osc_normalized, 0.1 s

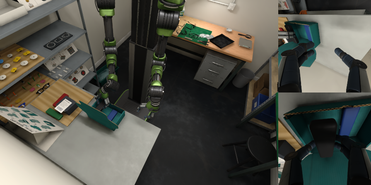R 492 -50 911, 37 1 -93, 1 100 1, 44, tips 0 -30 145, 12 31 146, -12 31 147. L 442 289 1002, 24 -47 -85, 14 88 -45, 54, tips 0 36 145, 12 -35 146, -12 -35 146. Base. Camera 957 467 1979, -55 -24 -80, -47 88 6

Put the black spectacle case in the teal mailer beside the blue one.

[0.004, 0.002, -0.114, 0.000, 0.000, 0.000, 0.54, 0.000, 0.000, 0.000, 0.000, 0.000, 0.000, 0.000, 0.000, 0.000, 0.000, 0.000, 0.000, 0.000, 0.000, 0.000, 0.14, 0.000, 0.000, 0.000, 0.000, 0.000, 0.000, 0.000, 0.000, 0.000, 0.000, 0.000, 0.000]
